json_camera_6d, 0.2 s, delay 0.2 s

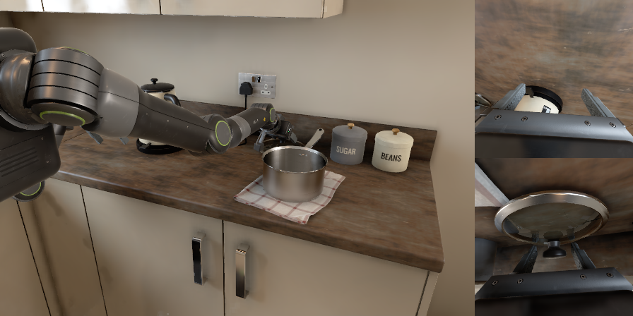R 165 -72 1260, 44 29 85, -83 -22 50, 66. L -409 -60 1165, 35 67 65, -87 -3 50, 110. Camera 500, 0 -91 -41
{"right": {"position": [0.165, -0.072, 1.260], "rotation": [-0.335, 0.931, -0.142, -0.835, -0.224, 0.504], "gripper": 0.066}, "left": {"position": [-0.409, -0.060, 1.165], "rotation": [-0.351, 0.742, -0.572, -0.868, -0.028, 0.496], "gripper": 0.110}}

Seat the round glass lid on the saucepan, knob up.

{"right": {"position": [0.166, -0.072, 1.261], "rotation": [-0.335, 0.931, -0.142, -0.834, -0.224, 0.504], "gripper": 0.026}, "left": {"position": [-0.409, -0.059, 1.165], "rotation": [-0.351, 0.741, -0.572, -0.868, -0.028, 0.496], "gripper": 0.110}}
